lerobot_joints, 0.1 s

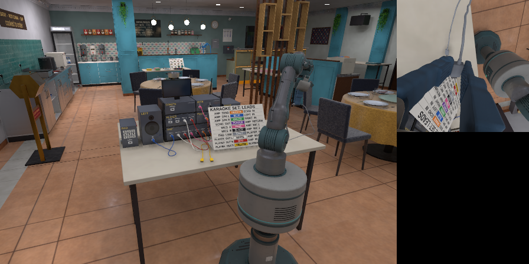R joints 45 23 79 2 88 -115, 411 -365 1111, -10 15 -98, -93 34 14, 18. Torso joints 107. Base. Camera -1010 593 1511, 92 -18 -36, -19 -98 -1
{"j1.pos": 44.8, "j2.pos": 22.7, "j3.pos": 78.8, "j4.pos": 2.2, "j5.pos": 88.4, "j6.pos": -114.8, "grip.pos": 20, "t1.pos": 107.4, "forward.pos": 0.0, "left.pos": 0.0, "turn_left.pos": 0.0}

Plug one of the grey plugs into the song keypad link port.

{"j1.pos": 44.9, "j2.pos": 22.6, "j3.pos": 75.0, "j4.pos": 1.7, "j5.pos": 92.2, "j6.pos": -113.4, "grip.pos": 0, "t1.pos": 107.4, "forward.pos": 0.0, "left.pos": 0.0, "turn_left.pos": 0.0}
